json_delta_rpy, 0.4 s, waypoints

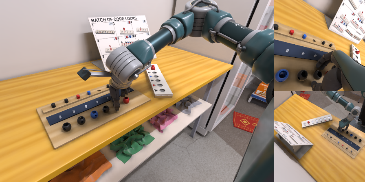R 497 -26 27, 0 0 -100, 84 -54 0, 39, tips 15 20 124, 24 73 125, 7 75 125, -10 41 66, -21 39 60. Base. Camera 138 249 367, 57 -62 -53, -71 -70 4

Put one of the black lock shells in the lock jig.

{"arm": {"position": {"x": 0.0, "y": -0.5, "z": -0.4}, "grip": 0.29, "thumb": {"thumb_x": 0.0, "thumb_y": 5.1, "thumb_z": 0.2}, "index": {"index_x": 0.0, "index_y": -6.5, "index_z": 0.2}, "middle": {"middle_x": -0.1, "middle_y": -7.0, "middle_z": -0.2}, "ring": {"ring_x": 0.0, "ring_y": -1.0, "ring_z": 0.0}, "little": {"little_x": 0.4, "little_y": 0.2, "little_z": -0.6}}, "base": {"forward": 0.1, "left": 0.0, "turn_left": 0.0}}
